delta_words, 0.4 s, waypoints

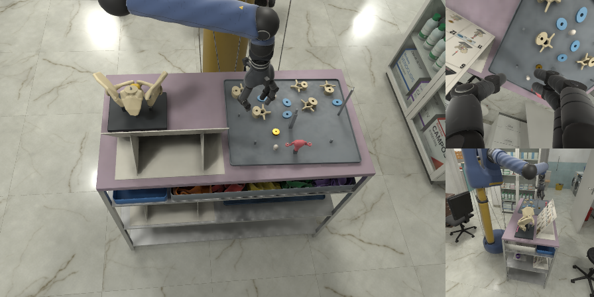R 191 1065 827, 8 99 -8, 85 -2 53, 52, tips 0 -38 177, 15 37 178, -15 36 178. Base. Camera 2159, 5 86 51, 100 -6 0

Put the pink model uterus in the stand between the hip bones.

R right 122 down 50 near 51 tipnear 2 ccw 9 close 1t500500500i500500500m500500500 B500500500
